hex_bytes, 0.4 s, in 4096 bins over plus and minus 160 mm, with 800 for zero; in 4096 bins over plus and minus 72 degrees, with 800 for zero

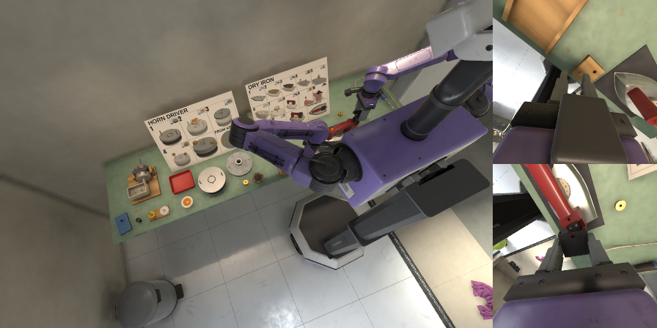R 455 958 692, 2 99 -12, -11 12 99, 47. L 217 1037 525, 0 100 0, 60 0 80, 29. Base. Camera 1108, -8 90 43, 100 9 0

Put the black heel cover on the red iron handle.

86F82D8D98117CD6AF9AC800800800800800800B1E800800800
